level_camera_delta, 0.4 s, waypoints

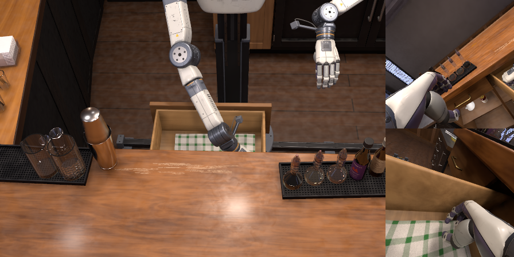R 111 1596 1033, 7 99 12, 83 1 -55, 9, tips 15 28 124, 22 60 124, 6 44 74, -10 40 66, -21 39 59. L 351 1250 1154, -2 94 -34, 6 34 94, 52, tips 15 -13 124, 21 -81 125, 4 -81 126, -13 -81 122, -28 -82 109. Base. Camera 2453, -5 79 61, 100 7 0

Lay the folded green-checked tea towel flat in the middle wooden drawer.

R500501500500500500497t500499500i500492497m500500501r500499501l501500501 L500500500500500500499t500501500i500500500r500501500l500500500 B500500500
